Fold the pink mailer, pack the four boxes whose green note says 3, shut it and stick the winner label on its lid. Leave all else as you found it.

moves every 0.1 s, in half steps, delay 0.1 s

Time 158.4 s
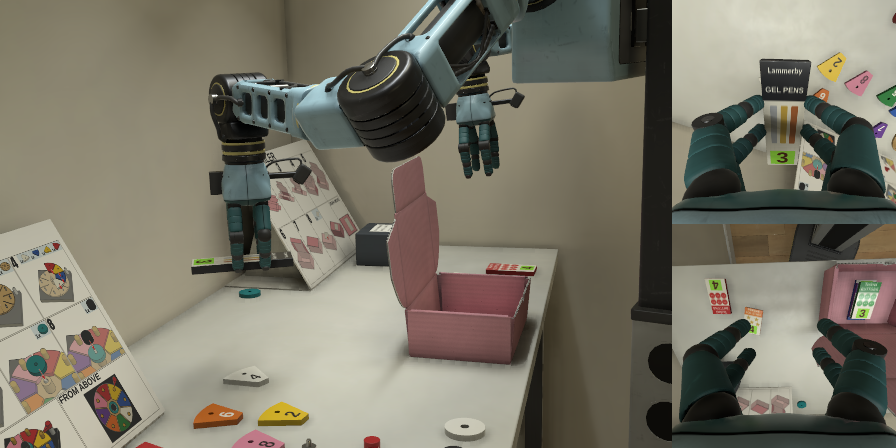C512 R561554633511599497468500405069t519458631i519542631m481542631r481458631e618491679 L463568532500600499516499401038t519527630i519473630m481472630r481526630e511516472

R502476499e498470499 L502476499e501470502
hold
hold
hold
B499499501
B493493508
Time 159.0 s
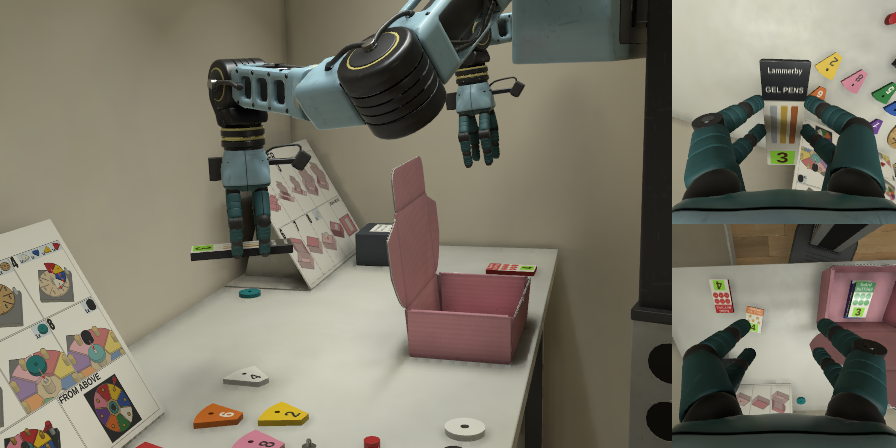C512 R561550633511599496468500405069t519458631i519542631m481542631r481458631e618485679 L463564532500600499516499401038t519527630i519473630m481472630r481526630e511510472

B482484520
L508494500 B471473532
B464465541
B460461546
B460462546
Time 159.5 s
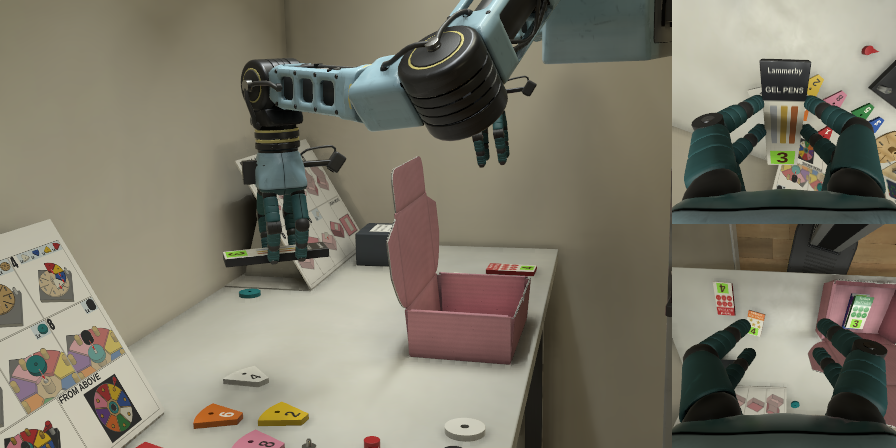C512 R569550632511599498476500403069t519458631i519542631m481542631r481458631e622485683 L480564523500600499525499403038t519527630i519473630m481472630r481526630e534510468

B464465541
B472473532
B482483520
B493494508
hold
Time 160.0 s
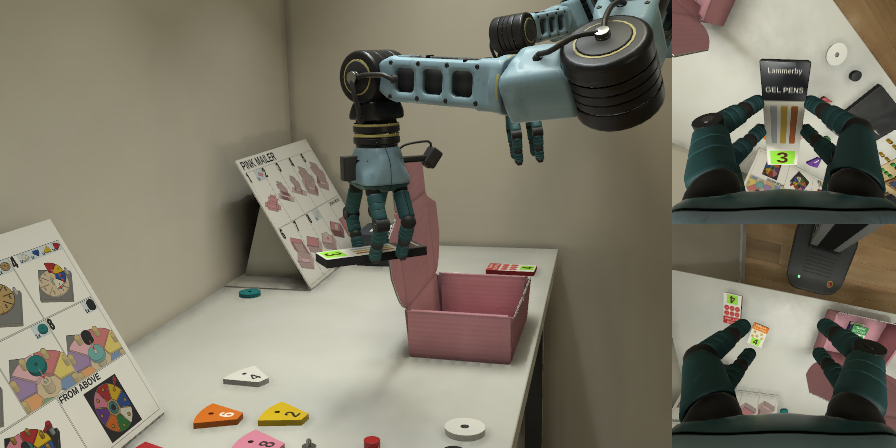C512 R583550635511599499489500401069t519458631i519542631m481542631r481458631e627485691 L509563515499600499537499407038t519527630i519473630m481472630r481526630e567510466

Lr500478493
hold
hold
hold
hold
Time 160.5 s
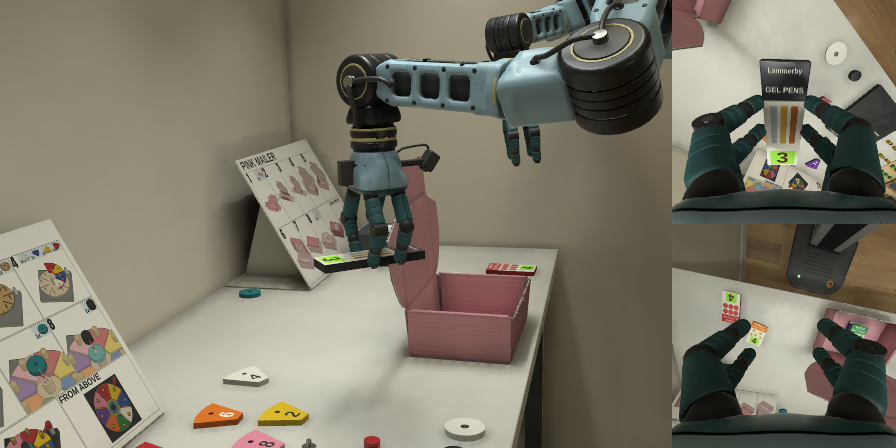C512 R581550634512599499489500401069t519458631i519542631m481542631r481458631e627485691 L508564513500600499538499407038t519527630i519473630m481472630r481526630e568510466

hold
hold
hold
hold
hold
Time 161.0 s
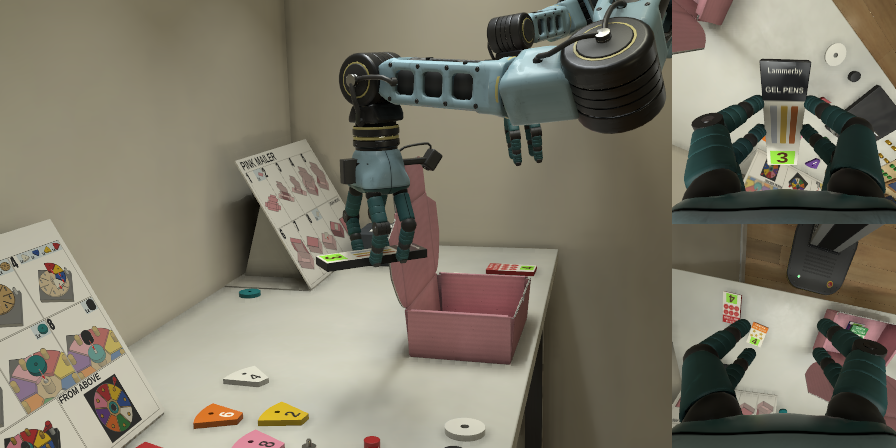C512 R581550634512599499489500401069t519458631i519542631m481542631r481458631e627485691 L508564514500600499538499407038t519527630i519473630m481472630r481526630e568510466

L518506509500492500500
L534518520500482500500
L557532533500470500500
L574542545500462500500
L586546554500456500500
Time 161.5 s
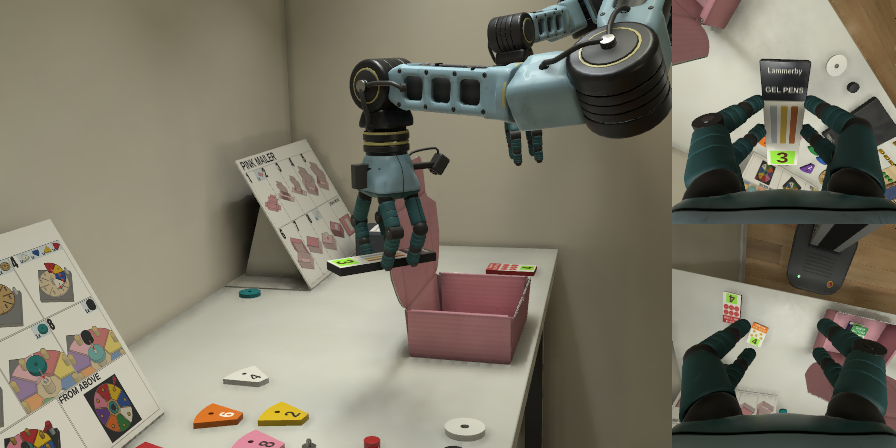C512 R582550634512599499489500401069t519458631i519542631m481542631r481458631e627485691 L513567517500600499546499411038t519527630i519473630m481472630r481526630e570512466

L590548564500454500500
L586548577502454501500
L580546590502456501500
L570540604502460501500
L561534614500464500500
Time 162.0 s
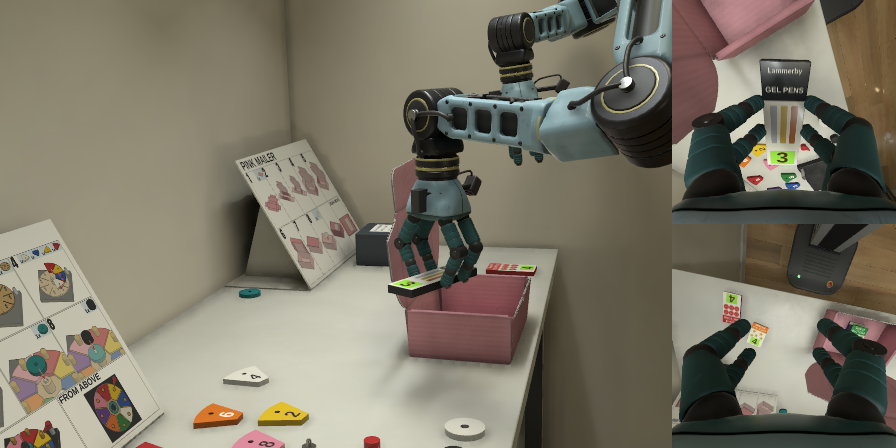C512 R582550634511599499489500401069t519458631i519542631m481542631r481458631e627485691 L531578531500600499573499432038t519527630i519473630m481472630r481526630e579521472

L552528621500468500500
L545524624500470500500
L540522626502472501500
L538522628502474501500
L537520623502474501500
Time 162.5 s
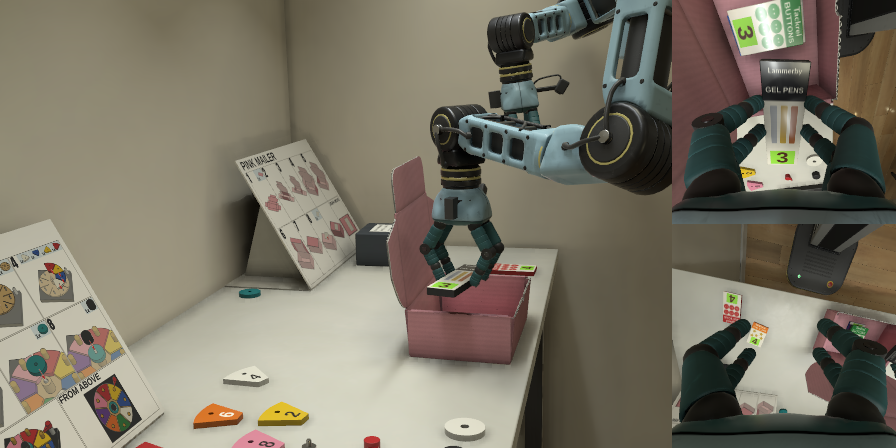C512 R582550634511599499489500401069t519458631i519542631m481542631r481458631e627485691 L542585558501600499588499452038t519527630i519473630m481472630r481526630e582533493

L536520613502476501500
L528514583501482502500
L518508553501488502500
L510502524
hold
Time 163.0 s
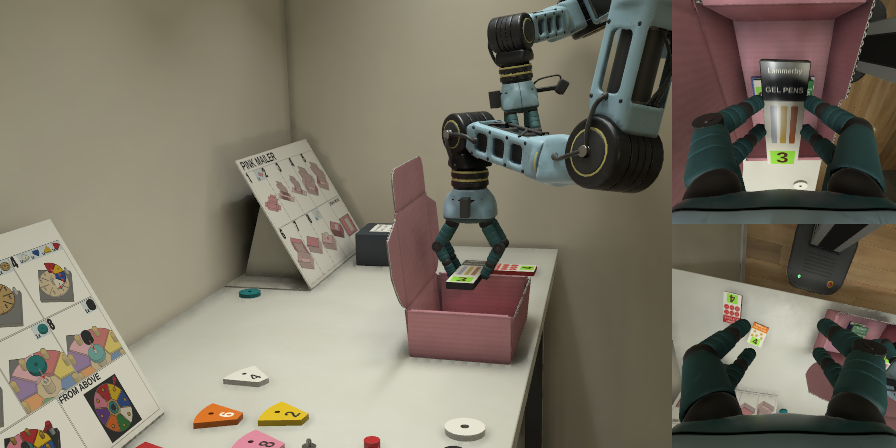C512 R582550634511599499489500401069t519458631i519542631m481542631r481458631e627485691 L548589580500600498594499467038t519527630i519473630m481472630r481526630e583537512

hold
hold
hold
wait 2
L501500496
L499502496
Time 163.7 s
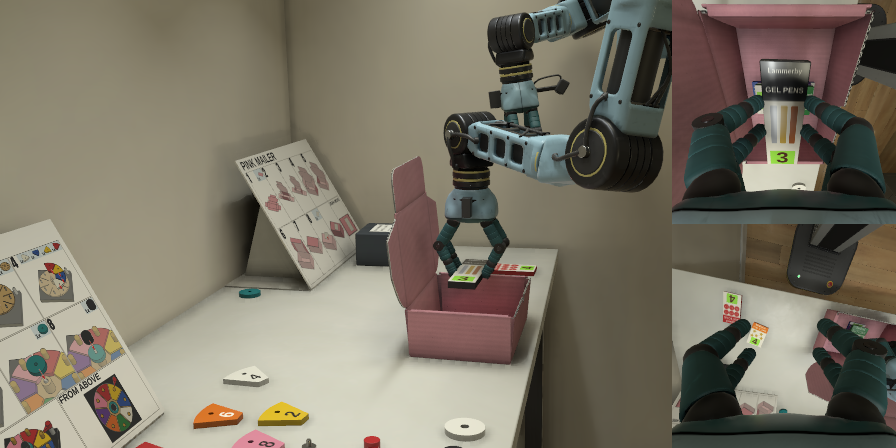C512 R582550634511599499489500401069t519458631i519542631m481542631r481458631e627485691 L549589581500600499595500468038t519527630i519473630m481472630r481526630e584537513

hold
hold
hold
L501518496
L501540496
L501562496
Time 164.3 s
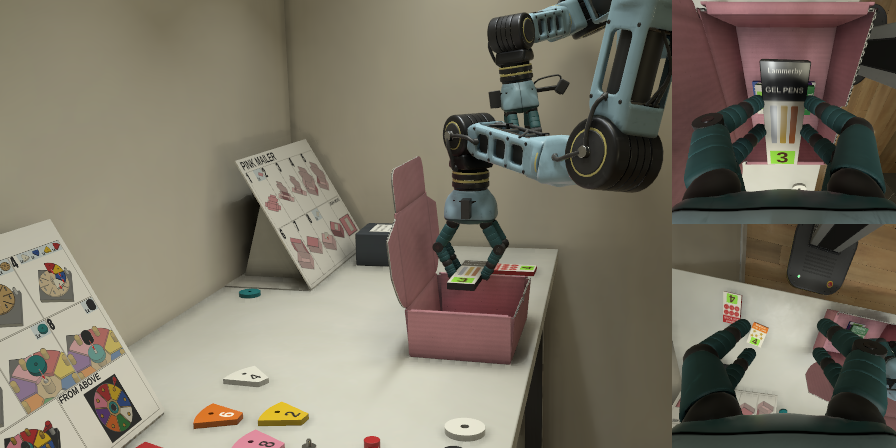C512 R582550634511599499489500401069t519458631i519542631m481542631r481458631e627485691 L548590581500600499595500468038t519527630i519473630m481472630r481526630e584537513

L499570496
L501562496
L501546498t500491499i500515497m500516496r500483495
L502526499t500497500i500505499m500506499r500494499
L501512498t500501500i500499500m500499500r500501500
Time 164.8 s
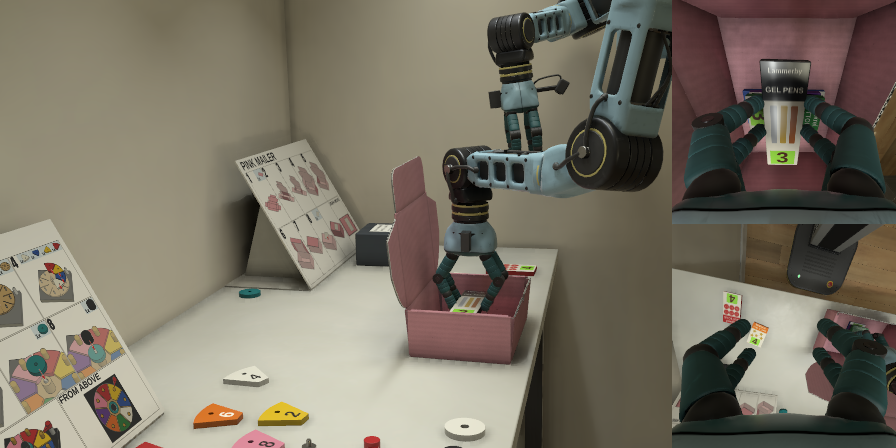C512 R582550634511599499489500401069t519458631i519542631m481542631r481458631e627485691 L548603581500600499595499468038t519527630i519473630m481472630r481526630e584537514

L501504498t500503500i500497500m500497500r500503500
L501502498t500505500i500496500m500495500r500505500
Lt500507500i500493500m500493500r500508500
Lm500495500
Lr500504500
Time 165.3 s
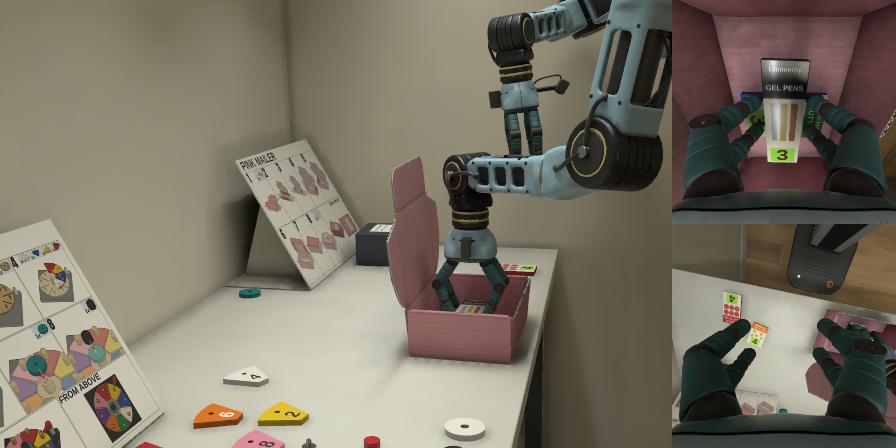C512 R582550634511599499489500401069t519458631i519542631m481542631r481458631e627485691 L548605581500600499595500468049t519533631i519468630m481467631r481532631e584537515

hold
Li500499501
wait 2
L502476499
L501450496
L500418492500504500500
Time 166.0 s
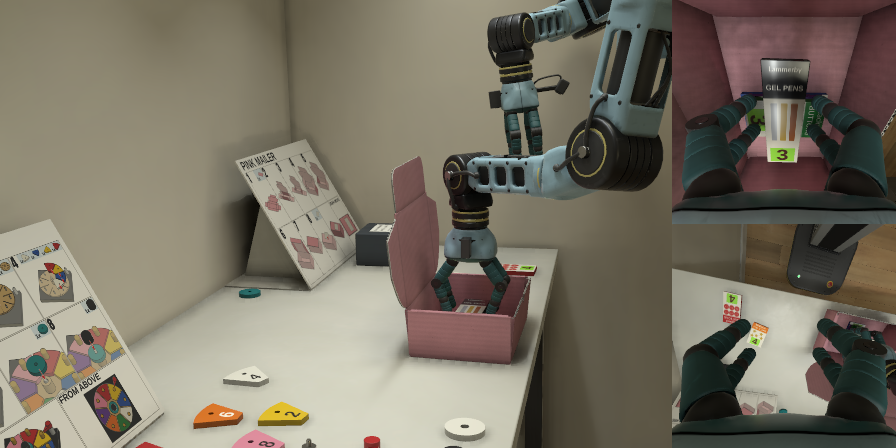C512 R582550634511599499489500401069t519458631i519542631m481542631r481458631e627485691 L548604581500600499595500468056t519536631i519464631m481464630r481536631e584537514

L497400482502510501500
L494406471501522502500
L491428460503534505500
L487456452503542505500
L484474447505544506500
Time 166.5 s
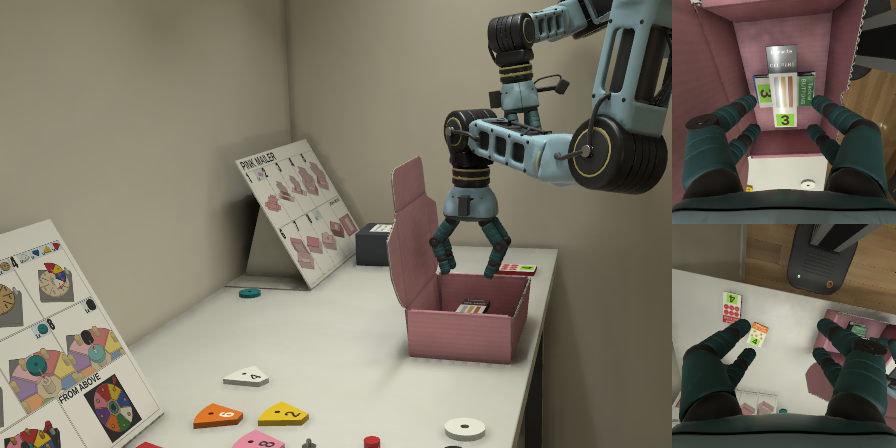C512 R582550634511599499489500401069t519458631i519542631m481542631r481458631e627485691 L547586577498600501591502458056t519536631i519464631m481464630r481536631e583536508

L483484445505544506500
L485486446505546506500
L484486447502546507500
L485486450504546507500m500500501
L484486449504544507500t500495500i500508499m500507500r500493500
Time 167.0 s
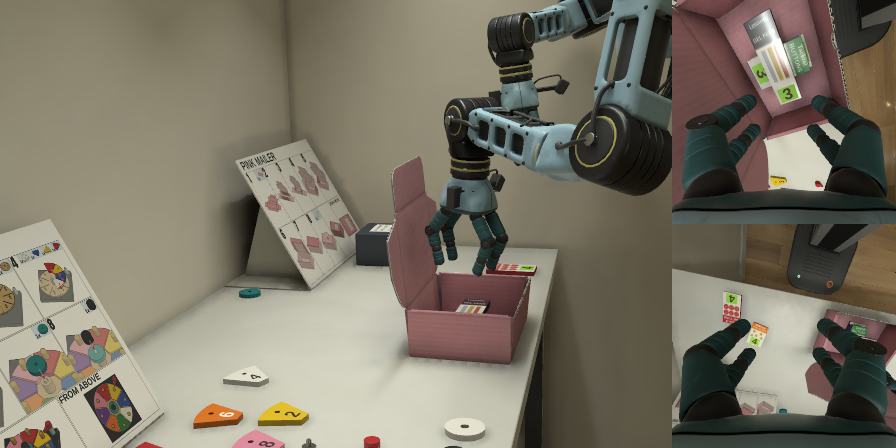C512 R582550634511599499489500401069t519458631i519542631m481542631r481458631e627485691 L543582566494600506571508430056t519536631i519464631m481464630r481536631e580533493

L482486447505544506500t500497501i500503500m500503501r500497501
L482484447505544506500t500493500i500510499m500510499r500490499
L482484447505544506500t500500501i500499500m500499500r500501500
L482486447505544506500t500501500
L483486445505546506500
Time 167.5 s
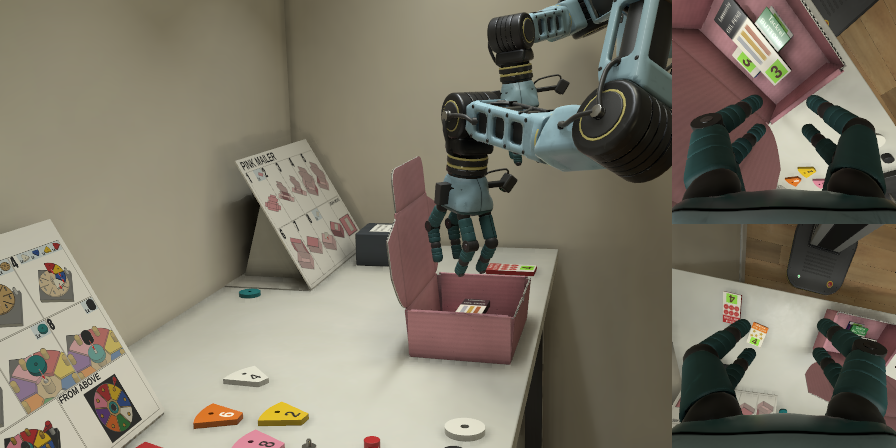C512 R582550634511599499489500401069t519458631i519542631m481542631r481458631e627485691 L539578555492599512543514411044t519531631i519471631m481471631r481529631e577525479

L482486447504546507500
L484486449504546507500
L484486449504544507500
L484484449505544506500
L484484449505544506500
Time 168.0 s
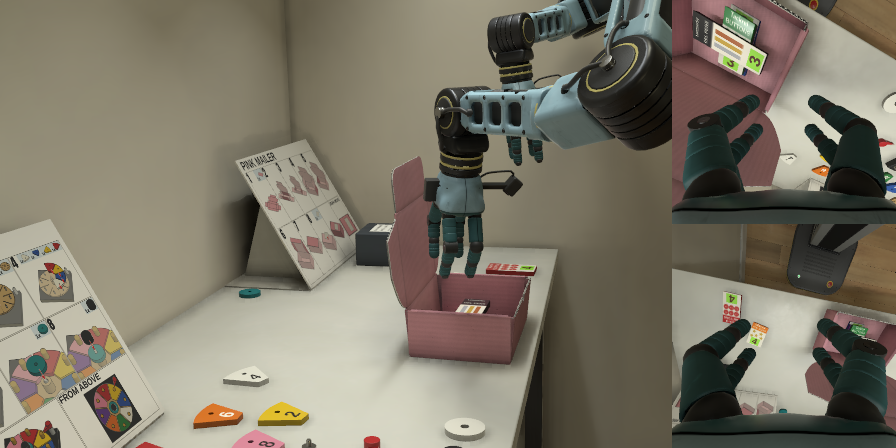C512 R582550634511599499489500401069t519458631i519542631m481542631r481458631e627485691 L535576543492598518509518402050t519533631i519467631m481467631r481533631e574513466

L484486447505544506500
L484486449504544507500
L485486452504546507500
L483486460504546507500
L481486465505544506500
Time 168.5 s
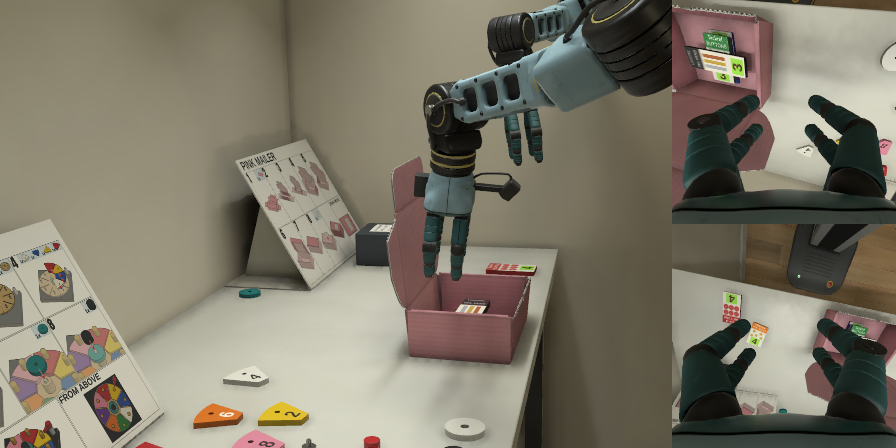C512 R582550634511599499489500401069t519458631i519542631m481542631r481458631e627485691 L531572533494597524474521406050t519533631i519467631m481467631r481533631e572499456

L480486475505544506500
L478484483505544506500
R498500501499496502500 L478482491504546507500
R491500502497490503500 L476482497504546507500
R480502505494478507500 L476482503506546508500
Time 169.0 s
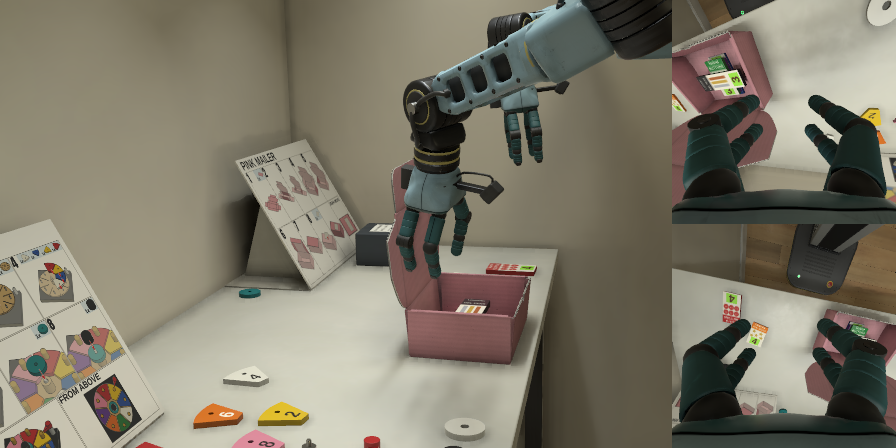C512 R581550634511599499490500401069t519458631i519542631m481542631r481458631e627485691 L526569527499596528443523421050t519533631i519467631m481467631r481533631e570491454

R471504506491468510500t500501500r500501500 L477484508507544506500
R463506506488462511500t500505500i500493500m500494500r500507500 L477484508505544506500
R461506505488458513500t500503500i500497500m500497500r500502500 L477482508504544507500
R459506505488458513500t500506500i500492500m500492500r500509500 L477482508504544507500
R458506507488458513500t500501500i500499500m500499500r500501500 L477482508504544507500
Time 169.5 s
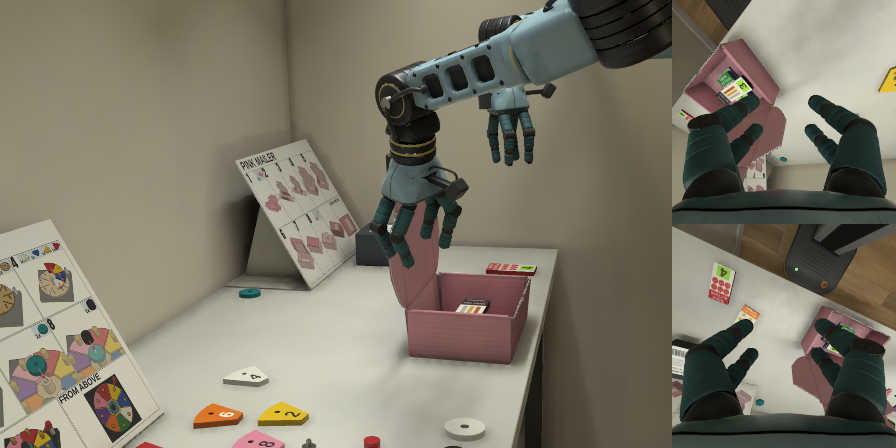C512 R575551635506600494513493401062t519461631i519539631m481539631r481462631e626485691 L521566529505595531419522446050t519533631i519467631m481467631r481533631e567494456

R458504507488458513500 L477482508506546508500
R458504507488458513500 L475480507506546508500
R459504505488458513500 L475480507506544508500
R461506505488458513500t500501500i500499500m500499500r500501500 L473480507504544507500
R458508507487458515500t500505500i500493499m500493499r500507499 L475482507504544507500
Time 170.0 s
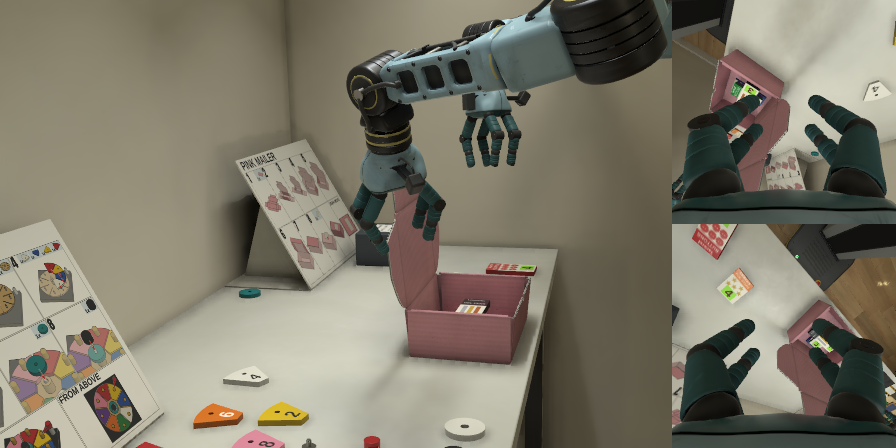C512 R565552635500599486545487411059t519462631i519537631m481538631r481463631e625485690 L515562530511594533404519478050t519533631i519467631m481467631r481533631e564498460

R458508507487458515500t500501500i500499500m500499500r500501500 L475482507504544507500
R458506507489458516500t500501500m500499500 L477482508504544507500
R459506505490458514500t500501500i500499500m500499500r500501500 L478482510504544507500
R459506505488458513500t500505499i500493499m500493499r500507499 L483482528505542506500
R459506505488458513500t500501500i500499500m500499500r500501500 L491482552505536506500
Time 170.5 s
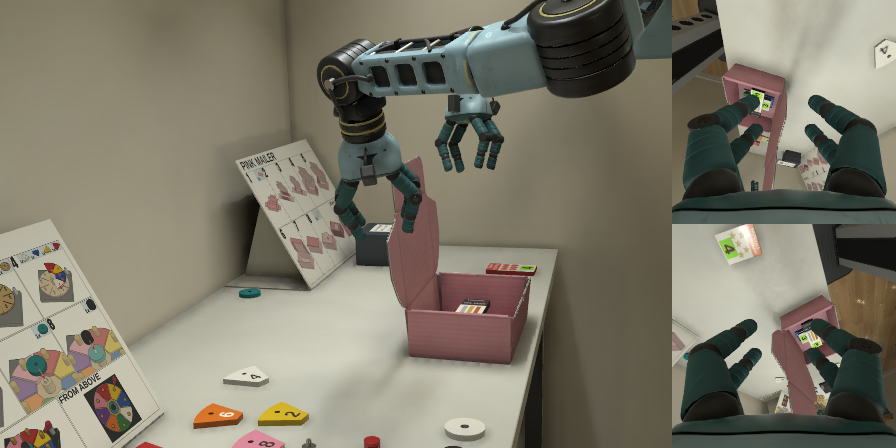C512 R555554636497597476572486432054t519465631i519535631m481535631r481465631e622487689 L509558532517594531402514511050t519533631i519467631m481467631r481533631e559501466

R454506499488460513500t500505500i500493499m500493499r500507499 L503484570503524505500
R451506488490460514500t500499501i500502501m500502501r500498501e460506486 L512490572
R445504459490468512500i500502500m500502500 L514494552
R442500435493476508500 L511498528
R452498430496486505500r500498500
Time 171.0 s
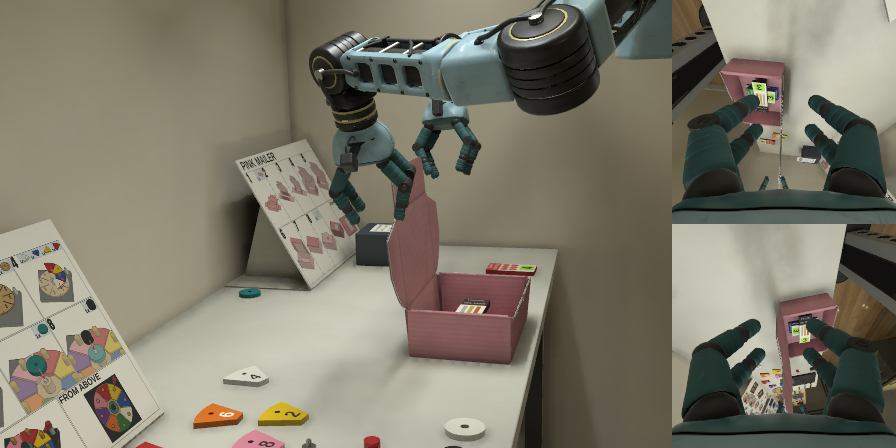C512 R545555635497594466590488458048t519468631i519532631m481531631r481469631e614489686 L509555545520594529405511529050t519533631i519467631m481467631r481533631e553506475

R467498442
R485500466
hold
hold
hold
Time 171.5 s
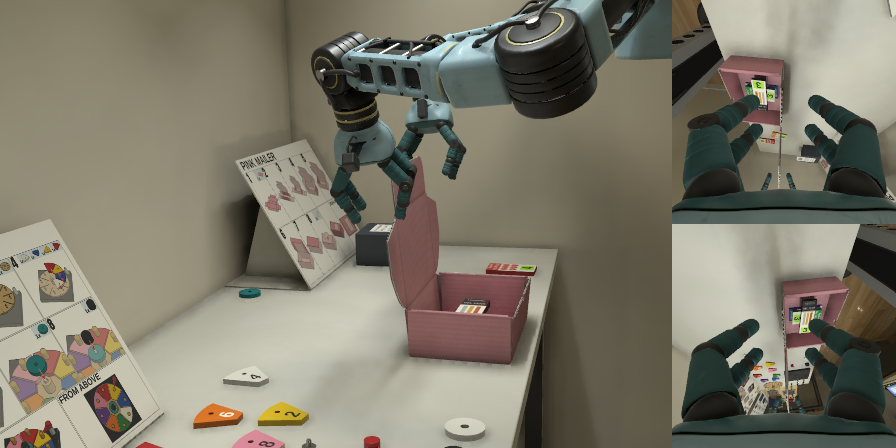C512 R537555624498594465593489464050t519467631i519533631m481533631r481467631e605491681 L510555546519593530405511528050t519533631i519467631m481467631r481533631e553506475

hold
hold
hold
R502498501 L502498501
hold
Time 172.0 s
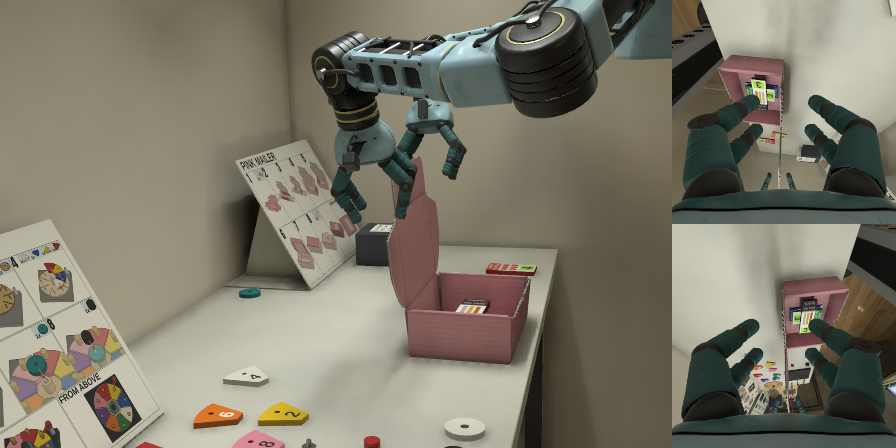C512 R537555624497593465593489464050t519467631i519533631m481533631r481467631e605491681 L510555546519593530405511528050t519533631i519467631m481467631r481533631e553506475

hold
R502520494500498500500t500502500i500497500m500497500r500503500 L508518509500502500500t500498500i500503500m500503500r500497500
R500542485500496500500t500506499i500492499m500492499r500509499 L512540516t500494499i500509499m500509499r500491499
R499568475500492500500t500505500i500490500m500495500r500505500 L519562522501504498500t500495500i500505500m500505500r500495500
R498576470498492501500t500505500i500496500m500496500r500505500 L520572525t500495500i500505500m500505500r500495500
R502564473t500505500i500496500m500496500r500504500 L517562520500502500500t500496501i500504501m500504501r500496501
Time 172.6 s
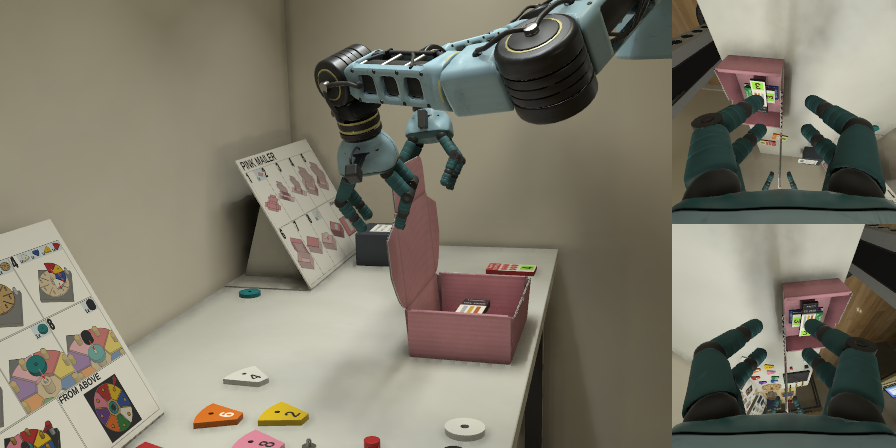C512 R537561622498593464593489466040t519471631i519527630m481528630r481472631e603494679 L511561548520593530405511530040t519528631i519472631m481473631r481527631e553508477

R503544482499498502500t500505500r500504500 L513544514t500499500i500501500m500501500r500499500
R505522491t500503500i500496500m500496500r500504500 L508522507t500495499i500507499m500507499r500493499
Rt500506499i500489498m500490498r500510498 Lt500499500i500501500m500501500r500499500
Rt500502500i500498500m500498500r500502500 Lt500496499i500506499m500506499r500494499
Rt500504501i500497501m500497501r500504501 Lt500496500i500503500m500503500r500497500
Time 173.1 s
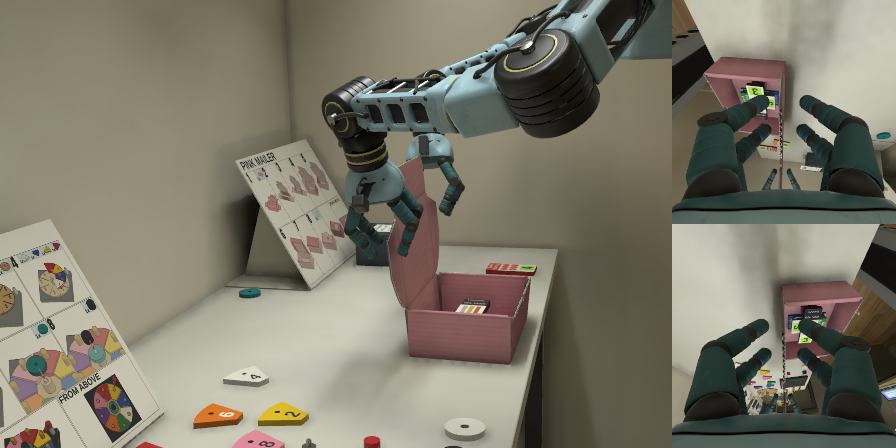C512 R537571618499593464594489468027t519478631i519521630m481522630r481479631e601499676 L513570551521593529405512531030t519523631i519478631m481478631r481522631e555512480

Rt500504500i500498501m500498501r500503501 L502500501i500504500m500504500r500496500
Rt500505500m500497501 Lt500497501i500503501m500503501r500497501
Rt500506500i500496500m500496500r500505500 Lt500496501i500503501m500504501r500497501
Rt500505500i500496500m500495500r500505500 Lt500496500i500504500m500504500r500496500
Rt500505500i500496500m500495500r500505500 Lt500495500i500505500m500505500r500495500
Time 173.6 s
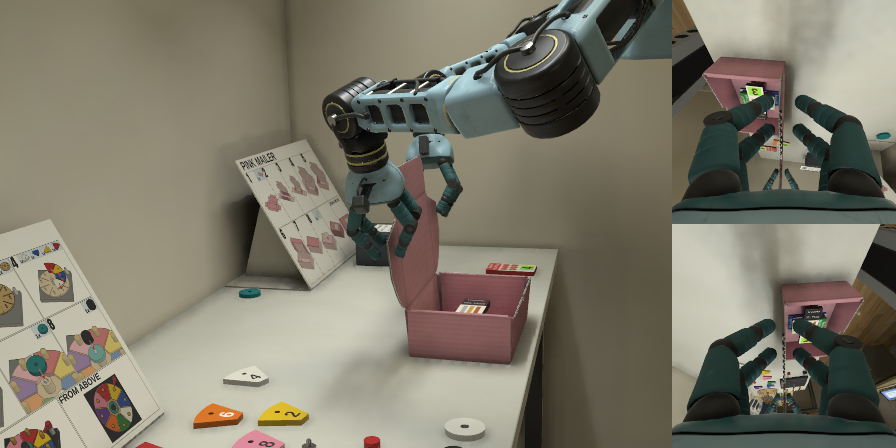C512 R537571618499593464594489468016t519485631i519516631m481518631r481484631e602499676 L513571551521593529405511530020t519518631i519482631m481482631r481518631e555512480

Rt500505500i500496500m500495500r500505500 Lt500494500i500505500m500505500r500495500
Rt500505500i500496500m500495500r500505500 Lt500495500i500505500m500505500r500495500
Rt500505500i500496500m500495500r500505500 Lt500495500i500505500m500505500r500495500
Rt500505500i500496500m500495500r500505500 Lt500495500i500505500m500505500r500495500
Ri500496500m500495500r500505500 Lt500495500i500505500m500501500r500495500
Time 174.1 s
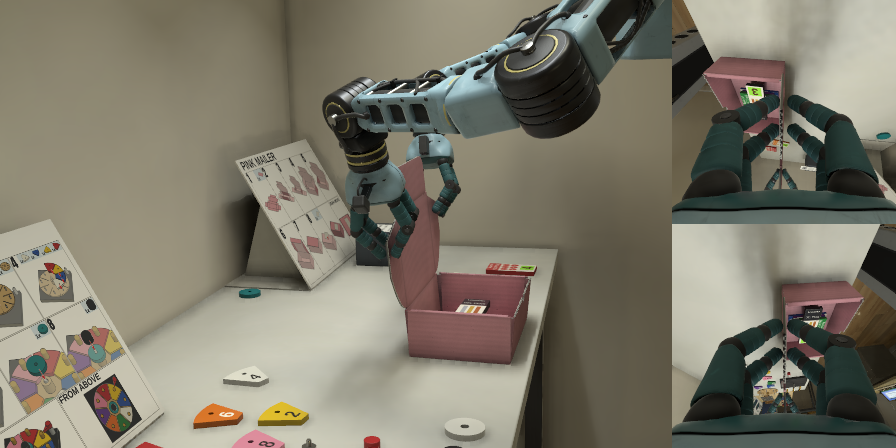C512 R537571618499593464594489468002t519492631i519511631m481510631r481491631e602499676 L513571551521593529405511530005t519510631i519489631m481489631r481511631e555512480

Rt500502499i500497499m500497499r500503499 Lt500495500i500505500m500499500r500495500
Rt500506497i500491496m500491496r500509496 Lt500497498i500504498m500505498r500497498
Rt500510495i500485493m500486493r500515492 Lt500494497i500510495m500512495r500492496
Rt500510494i500484492m500484491r500516491 Lt500491495i500516492m500518492r500487493
Rm500485492 Lt500490495i500516492m500517492r500486493
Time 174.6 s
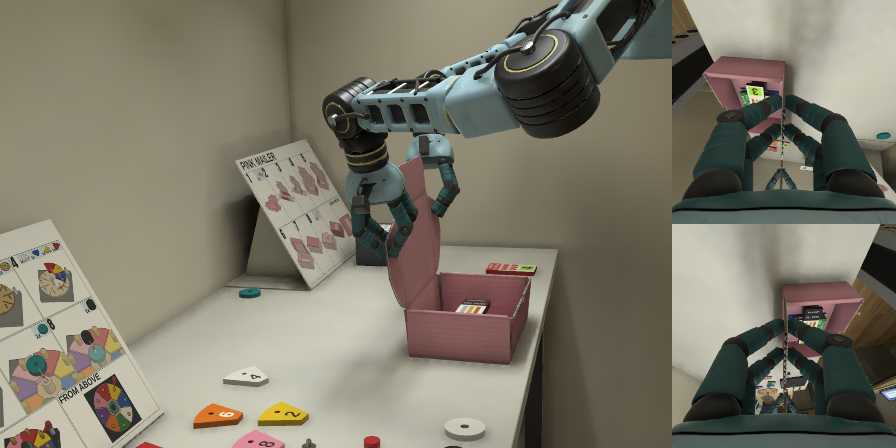C512 R537571618499593464594489468000t519495631i519509631m481508631r481494631e602499676 L513571551521593529405511530000t519507631i519492631m481491631r481506631e555512480

Rt500509495r500515492
R505496497500506500500 L506498500500494500500
R509496496502514501500 L509498498499486502500
R512496495504526501500 L515498498499476504500
R515496492504534501500 L518498497497468503500
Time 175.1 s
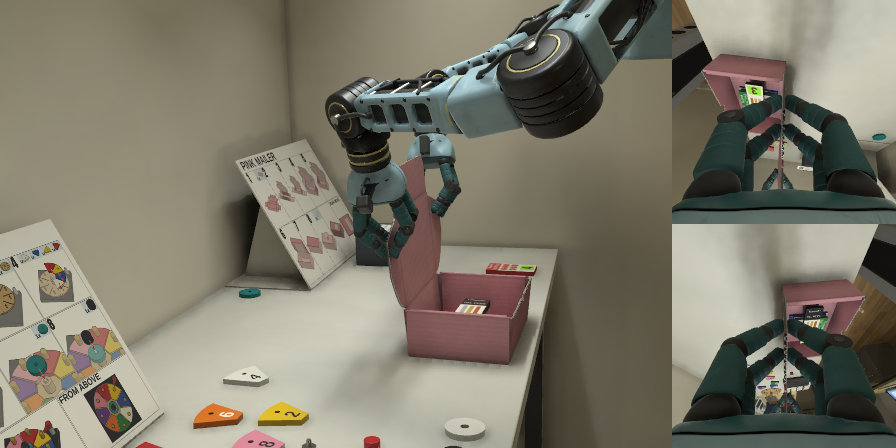C512 R538571618497593464592489464000t519495630i519508630m481508631r481494631e602499676 L514571551519593530404511526000t519507631i519493631m481492631r481506630e555512479

R517496492504538501500e513494512 L521500498497462503500
R517498490504538501500 L521500498497460503500
R517498492503540503500 L521500500499460504500
R515498490503540503500 L521500500498460506500
R516498488503540503500 L521500500498460506500
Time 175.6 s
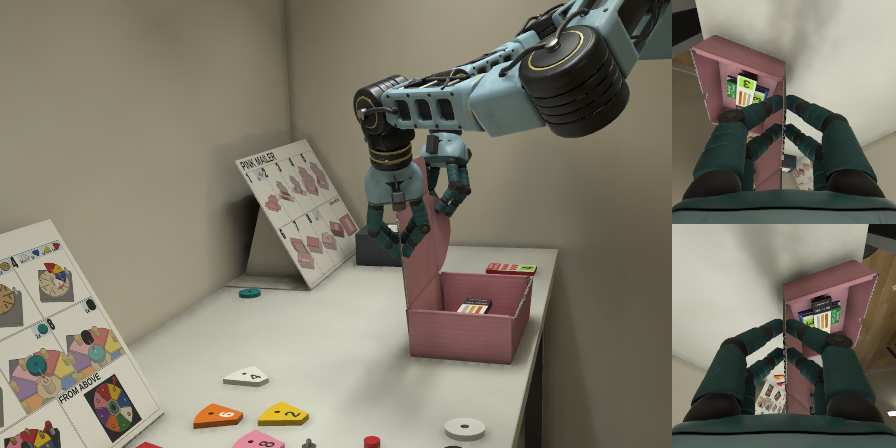C512 R540571617486594470579492439000t519494630i519508630m481508631r481494631e606498679 L517570551507594532400508498000t519507631i519493631m481492631r481506630e560511473

R517498486503540503500i500487493 L522500502498460506500
R517498484503540503500 L522500502499460504500
R517498484503540503500 L522500504501460504500
R515500484503540505500 L522502504501460504500
R514502481503540505500 L521502506500460506500
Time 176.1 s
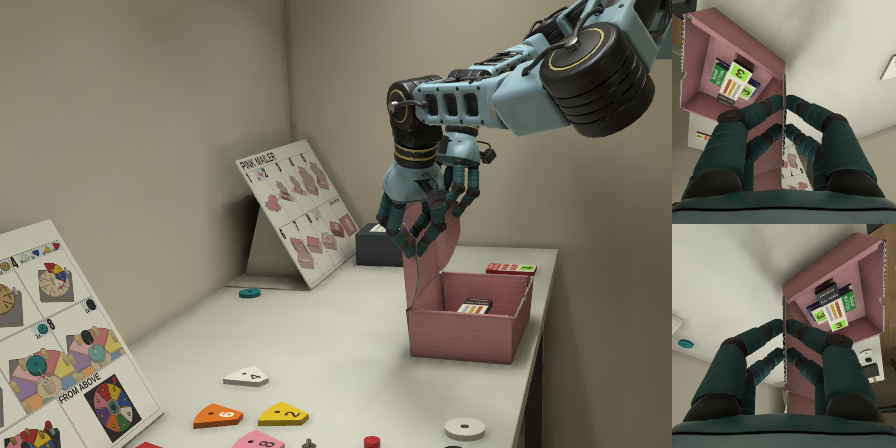C512 R543570614476595479557496418000t519494630i519508630m481508631r481494631e609500679 L521570551493595531405504468000t519507631i519493631m481492631r481506630e565511469

R514502481502540507500 L521502506502460507500
R512502481502540507500 L521504506502460507500
R512500481502540507500 L521504506502460507500
R512502481502540507500 L521504506502462507500
R512502481502538507500 L521504508504462507500
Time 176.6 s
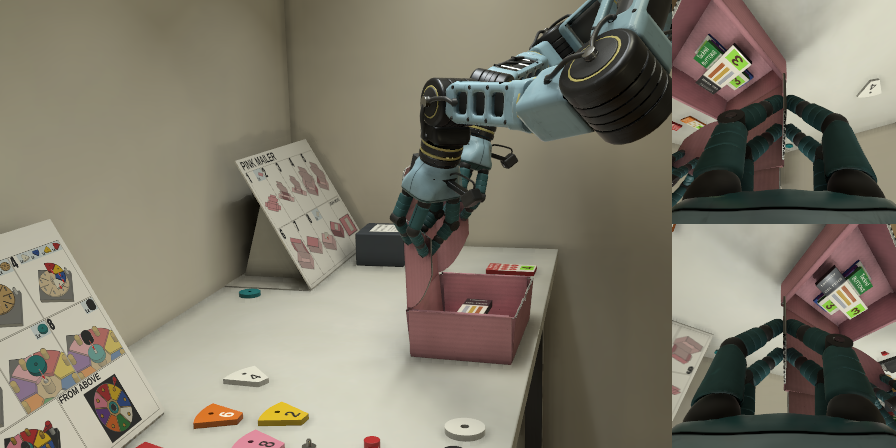C512 R546571611467594489530500405000t519494630i519508630m481508630r481494631e610504677 L525570552479594528419500441000t519507631i519493630m481493631r481507631e570513468

R510502480502538509500 L521506508504462507500
R512502481502538509500 L522506509506460508500e537530515
R512502479501540511500 L522506509506460508500
R512504479501538511500 L522508511506460508500
R512504479501538511500 L522508511505462510500i500514493m500514493
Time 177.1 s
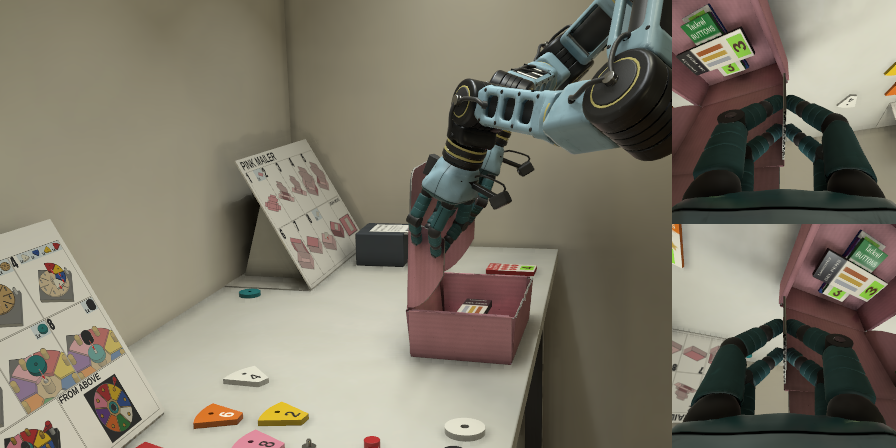C512 R548571608460591501500502400000t519494630i519508630m481508630r481494631e610510673 L529571553466591523440498420000t519507631i519493630m481493631r481507631e576518470

R512504481500538513500 L522508511507464512500
R512506481500536515500 L522510509509464513500
R514508479501536517500 L525512507511464514500
R516508480501534519500 L525514507512466516500
R518512480502532523500 L526516503513468518500
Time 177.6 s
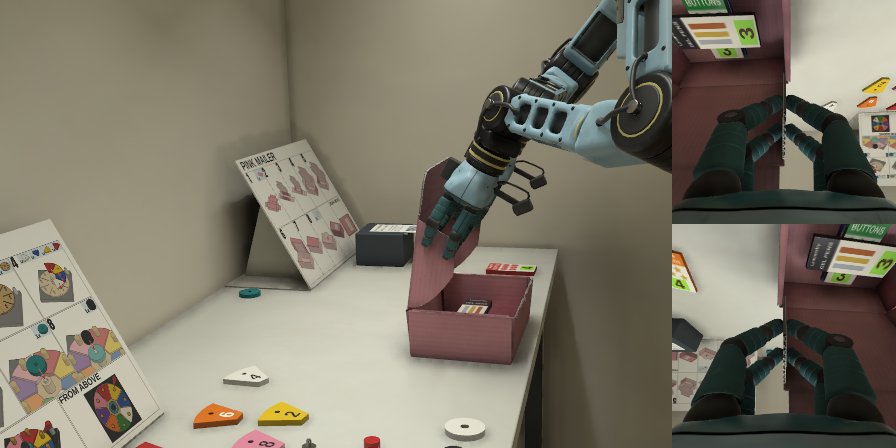C512 R550573605453587514472501404000t519494630i519508630m481507630r481493631e610517666 L533572555453586517465500406000t519507631i519493630m481493631r481507631e585524473

R520516481503528526500e508528467 L529520502514472523500
R524520482504524530500 L530524498515476527500
R524524482505520533500 L530526496516482530500
R525526484506514535500 L531532494515490534500
R525528484510508536500 L529534494515494536500
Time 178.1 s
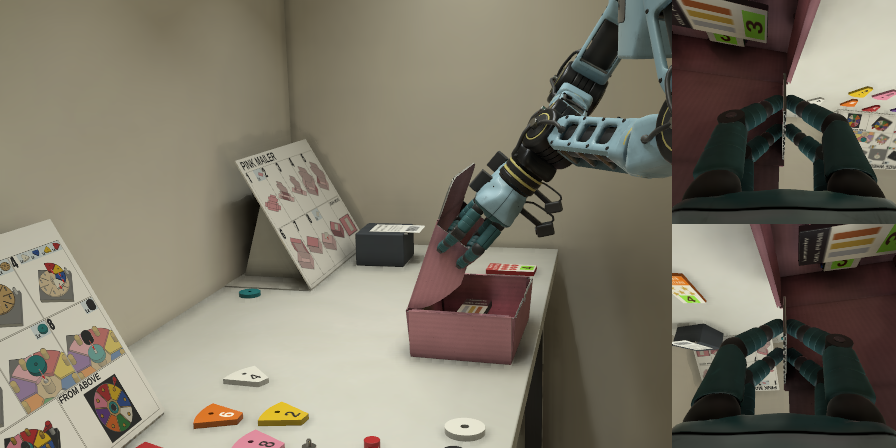C512 R554576601439575526455494411000t519494630i519508630m481507630r481494631e613524659 L539576554435574516482506402000t519507631i519493630m481493631r481507631e597526474

R527530487512502537500 L528538491514498537500
R526534489514498537500 L526540491512502539500
R526536491514496537500 L524542490512504539500
R526536491514496537500 L524542490510504538500
R523536492514498537500 L523542492510504538500
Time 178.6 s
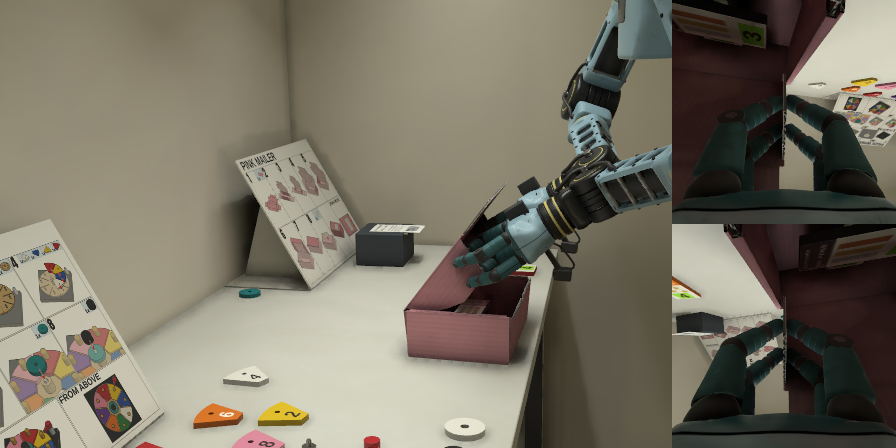C512 R559583599421552533456490411000t519494630i519508630m481507630r481494631e617529652 L544583552416550522481510402000t518507631i519493630m481493631r481507631e607524473

R521536494515498536500 L521542494510504536500
R516532496512498531500 L516534496508504529500
R511524497508498523500 L513524500506502521500
R509514498505498512500 L508514500503502511500
Rt500510496i500488494r500516491
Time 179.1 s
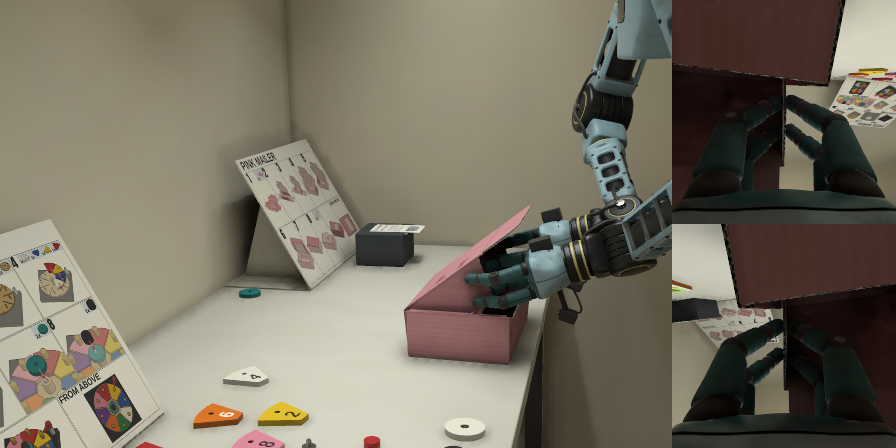C512 R563589598411528536459488409000t519494630i519508630m481507630r481494631e620533643 L547590551408529526477512403000t518507631i519493630m481493631r481507631e608527478

hold
R501500498500500500500
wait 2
Rt500508496i500489495m500488494r500514492 Lt500491496i500512495m500511495r500487494
Rt500503499i500495498m500495498r500506497 Lt500496498i500505498m500505498r500495498
Rt500499500i500501500m500501500r500499500 Lt500501500i500499500m500499500r500501500
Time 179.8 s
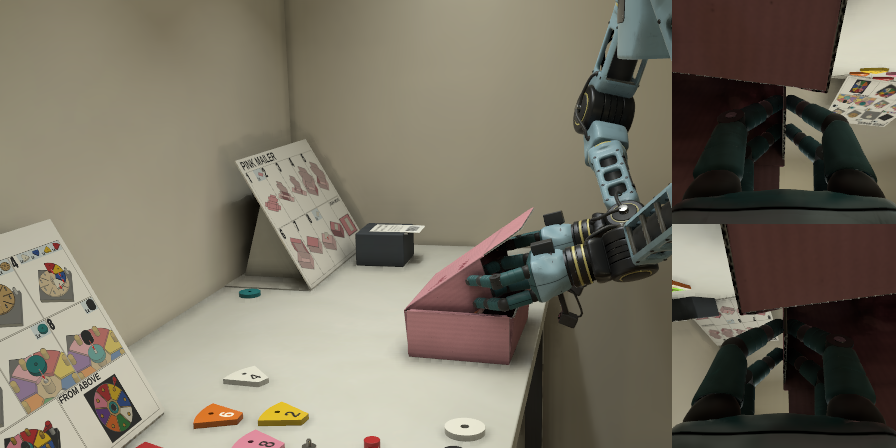C512 R563589598411527536460488409000t519494631i519508630m481507630r481493631e621534642 L547590551408527526476512404000t518507631i519493631m481493631r481507631e608527478

R502500501t500497500i500503500m500503500r500497500 Lt500503500i500497500m500497500r500503500
Rt500496500i500505500m500505500r500496500 L502500501500500500500t500504500i500495500m500495500r500504500
Rt500494500i500506500m500506500r500495500 Lt500505500i500495500m500495500r500505500
Rt500495500i500502501m500504501
Rt500497500r500498500 Lt500502500r500502499
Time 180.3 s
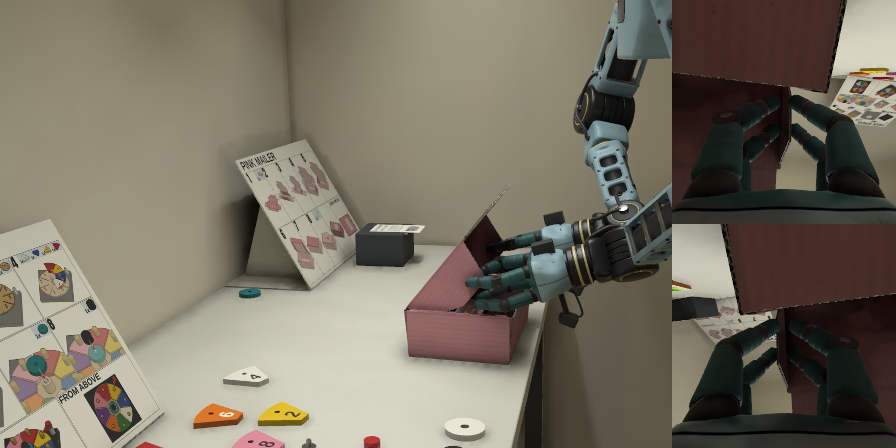C512 R563589598411527536460489409010t519488631i519514630m481513631r481486631e621534642 L548590551408527526476512404009t518513631i519488631m481488631r481514632e608527478

Rt500496500i500503500m500504500r500496499 Lt500503500i500496500m500496500r500503499
Rt500495500i500505500m500505500r500494499 Lt500505500i500494500m500494500r500506499
Rr500496500
Lr500503500
Lr500500501
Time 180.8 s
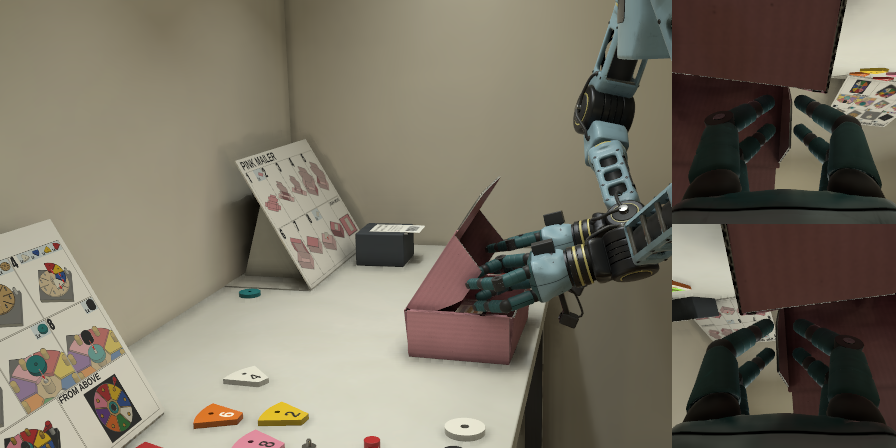C512 R563589598411527536460489409021t519481631i519518631m481519631r481481631e621534642 L548590551408527526476512404021t518519631i519482631m481481631r481520631e608527478

R500500500
Lr500499500
R512498495e496500499 L511496497
R526494491 L524492495
R542488485 L541488489
R554482480 L554484485
R569476477e549510496 L566480480501500498500
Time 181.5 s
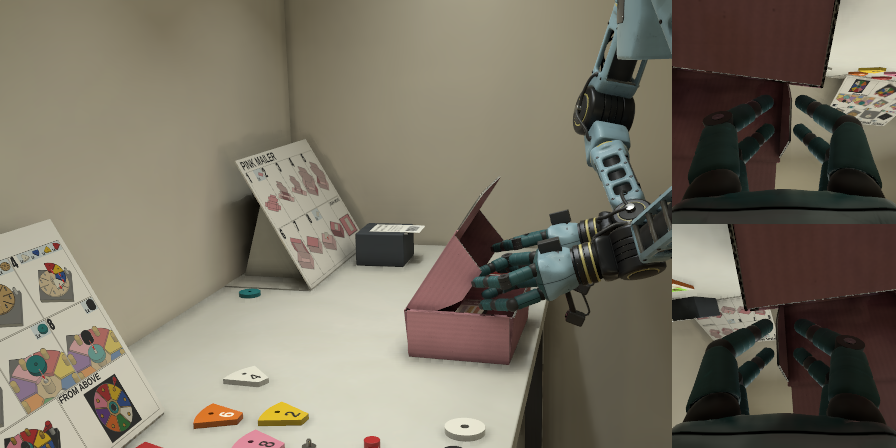C512 R566589597411528536460489409021t519481631i519519631m481519631r481480631e621534642 L551589550408528527476512404022t518519631i519481631m481481631r481519631e609526477

R579466471e570512495 L572476475499502496500
R581448472498500501500e585508500 L552480471496506486500
R569428477493502504500t500497500i500503500m500502500r500498500e590502505 L524488467493510475500
R544424484484508506500e577498506 L493494467491512466500
R517434486472512509500t500498500m500502500e561498499 L475498470492516462500t500502500i500497500m500498500r500502500
